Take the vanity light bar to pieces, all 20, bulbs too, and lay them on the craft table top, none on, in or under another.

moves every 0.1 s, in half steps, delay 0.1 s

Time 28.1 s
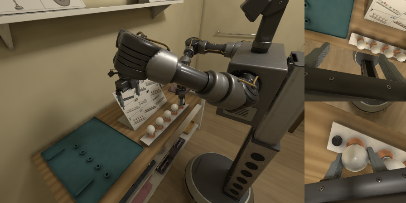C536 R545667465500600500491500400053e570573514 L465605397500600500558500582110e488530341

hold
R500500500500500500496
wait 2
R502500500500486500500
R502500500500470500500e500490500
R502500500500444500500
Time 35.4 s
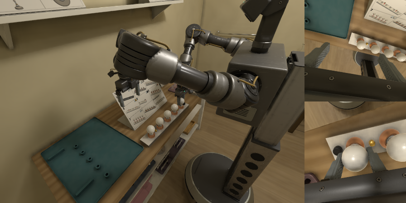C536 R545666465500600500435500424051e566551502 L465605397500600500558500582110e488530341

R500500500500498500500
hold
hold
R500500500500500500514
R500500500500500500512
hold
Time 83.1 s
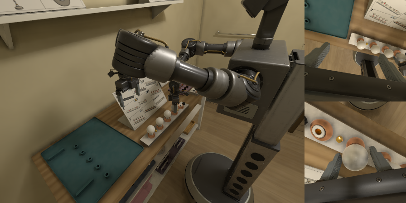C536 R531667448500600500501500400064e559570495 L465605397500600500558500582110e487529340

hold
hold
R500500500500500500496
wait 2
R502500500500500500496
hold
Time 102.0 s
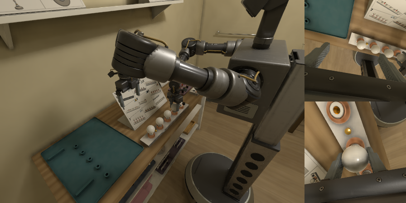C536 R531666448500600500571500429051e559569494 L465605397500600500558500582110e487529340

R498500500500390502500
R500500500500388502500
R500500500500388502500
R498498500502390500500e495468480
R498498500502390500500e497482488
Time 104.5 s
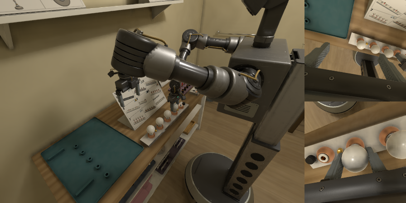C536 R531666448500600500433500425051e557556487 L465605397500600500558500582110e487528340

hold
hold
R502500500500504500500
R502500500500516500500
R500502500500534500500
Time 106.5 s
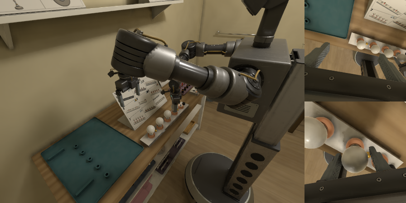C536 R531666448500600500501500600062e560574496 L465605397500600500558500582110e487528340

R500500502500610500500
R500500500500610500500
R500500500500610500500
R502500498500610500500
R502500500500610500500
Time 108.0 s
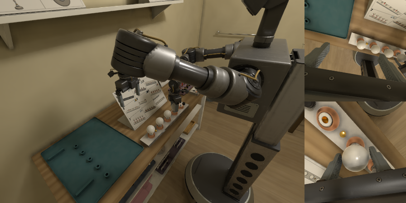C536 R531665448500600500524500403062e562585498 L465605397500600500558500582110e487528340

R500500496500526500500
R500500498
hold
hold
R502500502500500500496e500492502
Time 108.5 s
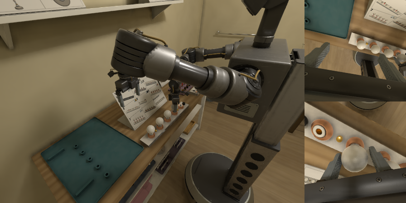C536 R531666448500600500501500400062e562585497 L465605397500600500558500582110e487528340

hold
hold
R500500500500498500496
hold
R500500500500500500496
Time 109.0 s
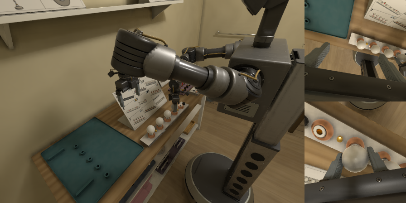C536 R531666448500600500501500400054e562584497 L465605397500600500558500582110e487528340

hold
R500500500500500500496
hold
R500500500500500500496
R500500500500492500500
R500500500500478500500e496476500
R500500498500454500500e490446495
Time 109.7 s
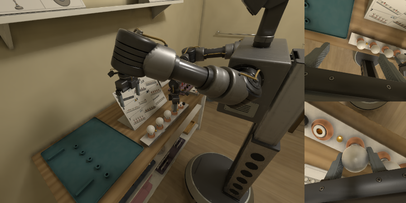C536 R531666448500600500503500400051e561584497 L465605397500600500558500582110e487528340

R500500498500426500500e487422487
R502500500500404500500 Le498496500
R502500500500392500500
R500500500500390500500
R500500500500388500500
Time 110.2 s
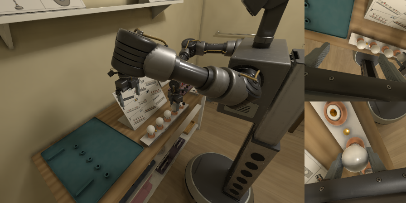C536 R531665448500600500564500423051e559570495 L465604397500600500558500582110e487528340

R500500500500388500500
R500500500500388500500
R500498500500388500500
R500498500500388500500
R500498500500390500500
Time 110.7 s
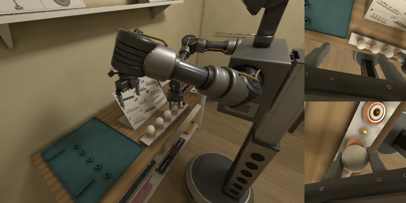C536 R531665448500600500599500511051e559564493 L465605397500600500558500582110e487528340

R500498500500390502500e497468482
R500498500500390502500e497474486
R500498500500394500500e498490494
R498498500500412500500
R500500500500436500500
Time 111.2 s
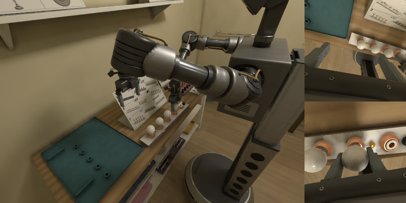C536 R531665448500600500548500588051e558558490 L465604397500600500558500582110e487528340

R500498502500462502500
R500500500500484502500
hold
hold
hold
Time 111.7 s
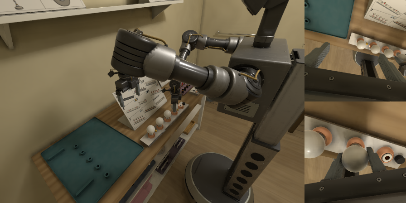C536 R531665448500600500518500598051e558557489 L465605397500600500558500582110e487528340

hold
R500498500
R500496500
hold
R500496500
hold
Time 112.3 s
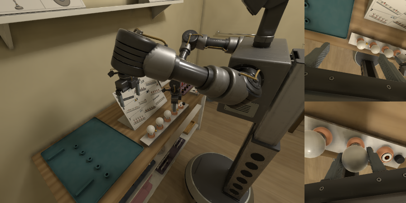C536 R531665448500600500518500598051e558557489 L465605397500600500558500582110e487528340

R500498502
hold
hold
hold
R500496500
R500490500
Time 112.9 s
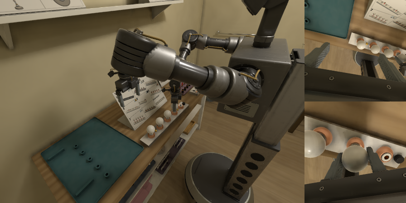C536 R531664448500600500518500598051e558557489 L465605397500600500558500582110e487528340

R500482498
R500474498
R502468500
R506462506
R512464525502504506500
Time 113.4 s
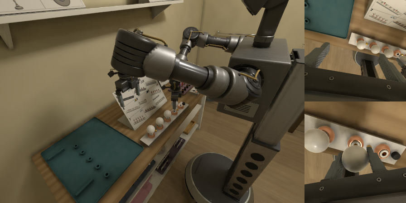C536 R531658448499600500518500598051e559553490 L465605397500600500558500582110e487528340

R519468545503506512500
R528472566505510520500
R535476581504512524500
R538480589506514526500e549472572
R534484587508514527500
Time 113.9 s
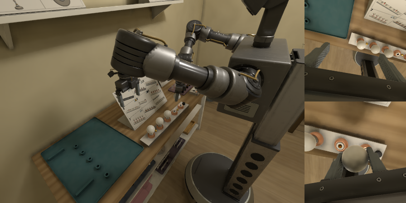C536 R537651463484599504525501597051e566545503 L465605397500600500558500582110e487528340

R526488586510514527500
R516492585510512529500
R506498593512512531500
R501502596512512531500e546530563
R499506596514514531500e550548568
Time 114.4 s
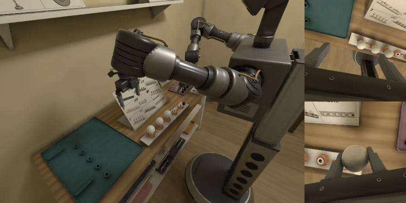C536 R541649485461591515536500593051e578543518 L465605397500600500558500582110e487528340

R496510592514512531500e555568570
R484514585514512531500e554578564
R469518578516510531500
R449524569516510529500
R434526564514508529500
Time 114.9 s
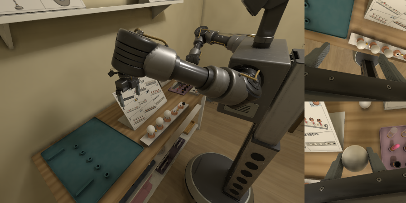C536 R537652507441575530546500589051e592559535 L465605397500600500558500582110e487528340

R422526561514508529500
R422526561514508527500e531566518
R426530555512506523500e520564507
R426532549511502519500e508560499
R423536539509500515500e491560487
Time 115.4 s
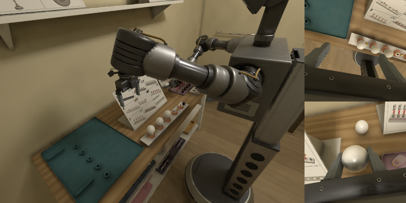C536 R519660523430557543552500585051e599577540 L465605397500600500558500582110e487528340

R420534533507498513500e477552478
R432538527503498510500
R448538527503498508500e483548479
R467538518
R483540509502498504500e497546484
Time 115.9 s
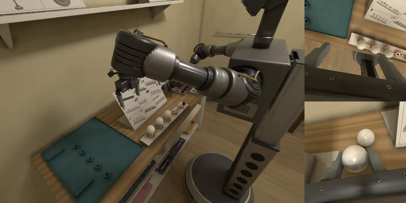C536 R503670532426549546553499585051e595590535 L465605397500600500558500582110e487529340

R490534501
R492530499e503536488
R494520500
R498514500
R500506500500500502500
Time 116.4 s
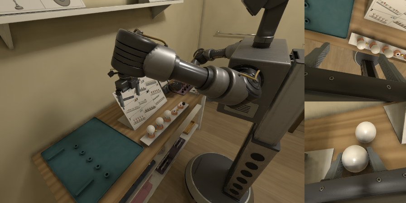C536 R501677533425547546552500585051e595599532 L465605397500600500558500582110e487528340

R500504500
hold
hold
hold
R500502500500500500514
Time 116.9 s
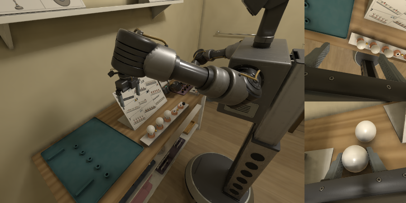C536 R501678533425546546552500585051e595600532 L465605397500600500558500582110e487528340

hold
hold
hold
hold
hold
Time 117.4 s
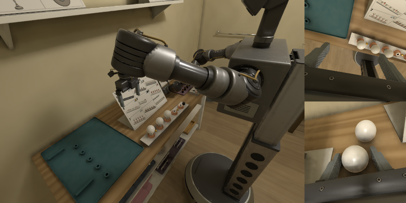C536 R501678533425546546552500585065e595600531 L465605397500600500558500582110e487528340

R500498500
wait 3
R502494500
R504488498498498498500
R506480496
R510474495498500496504
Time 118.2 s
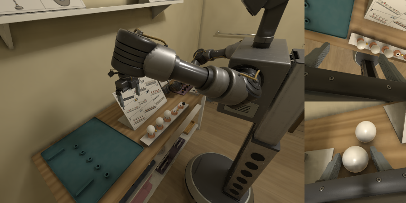C536 R501677533425547546552500585065e595599532 L465605397500600500558500582110e487528340

R515468491498502496500
R521460487496504494500
R533458480491510487500
R544456473489516483497
R546460473489516483500
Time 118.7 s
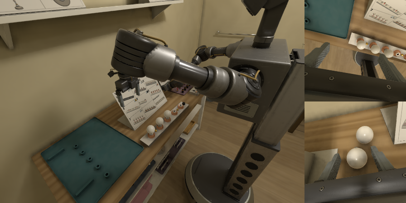C536 R506669530429553546555500584069e600595537 L465605397500600500558500582110e487528340

R542462475489516485500
R539468481489516485500
R537474482489516487500
R529480482491514489500e468524472
R524486478491512489500e435444482
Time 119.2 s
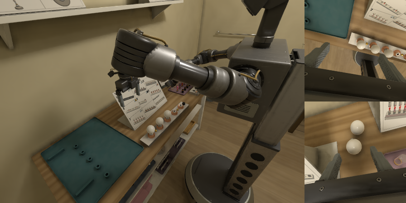C536 R517659524442566549565501576066e604604536 L465605397500600500558500582110e487528340

R525486484491514489500e422386491
R531484490491516487500e427372489
R541482483487522485500e428372475
R550478475485526483500e432374465
R539482483489520487500e458414471
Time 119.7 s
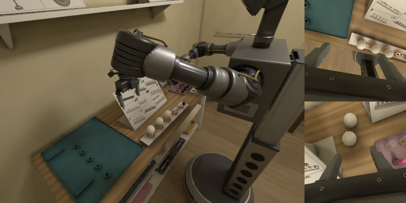C536 R524655519454574548574502568066e588582532 L465605397500600500558500582110e487529340

Le498496500
R506504500498504496500
hold
hold
R519488483490510493500
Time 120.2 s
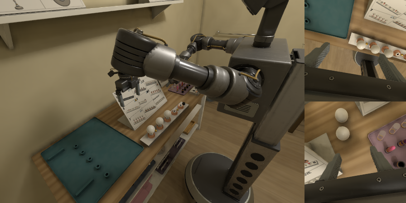C536 R529653517463579549580500561066e583570528 L465605397500600500558500582110e487528340

R540476467483522489500
R553470459479530487500e480416475
R553472458477532486500e484414473
R539478455479532487500e484432471
R523486449479532489500e480448467
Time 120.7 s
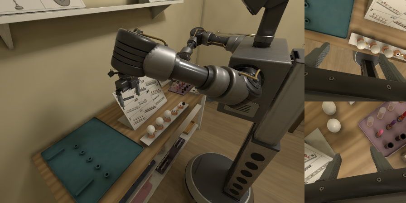C536 R538648510477588543589501545066e580557524 L465605397500600500558500582110e487528340

R512490445480534493500e477452460
R506490444480536495500e477452456
R504494442480536495500e479456456
R502494442480536495500
R504496444480534497500e491490483
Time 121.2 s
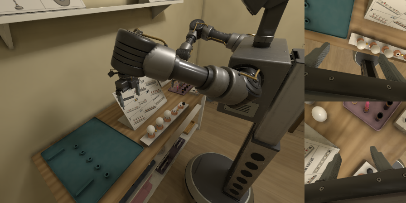C536 R541646497494595531599501517066e574545515 L465605397500600500558500582110e487528340

R504496446480534499500
R502492446482534501500
R500492444482536501500
R492496439484536503500
R484500437488536503500
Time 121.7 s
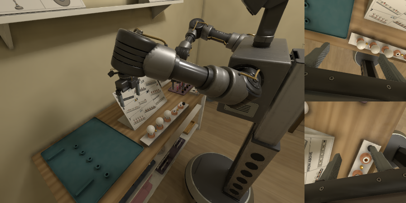C536 R542644482502599516599500486066e573544512 L465605397500600500558500582110e487528340

R474506434490538503500
R467508432492538501500
R463506431494538502500
R465506427496538502500e466512444
R465504429498540504500e470496438
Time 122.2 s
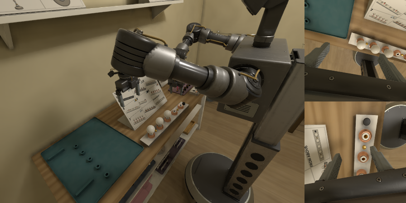C536 R535645466504600506589500454066e566550504 L465605397500600500558500582110e487528340

R467502432498540504500e474494440
R466502434496540504500
R467506432496538504500
R465508429496538504500
R465506431496538504500
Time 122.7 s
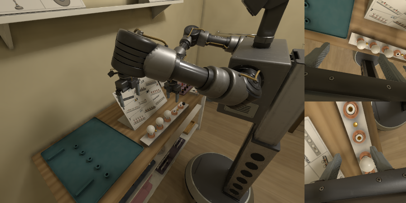C536 R526646448503600503568500426066e559551490 L465605397500600500558500582110e487528340

R466510438498538504500
R469514448500538504500e485520451
R478520464500540504500
R483524479500540502500
R489524487498538502500
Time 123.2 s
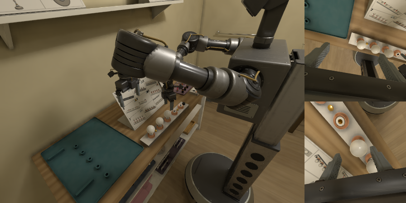C536 R518649433500600501539500408066e555558477 L465605396500600500558500582110e487529340

R491524491498534502500
R494518496500526502500
R496512496500518500500
hold
hold
